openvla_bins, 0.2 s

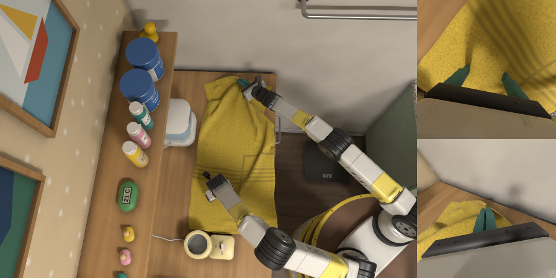R 157 -289 1790, -48 -46 75, 79 -60 14, 3. L 53 254 1640, 6 28 96, 88 -47 8, 88. Camera 2526, -8 -32 -94

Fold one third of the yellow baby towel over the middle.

129 122 132 131 126 127 1 128 128 128 128 128 128 204
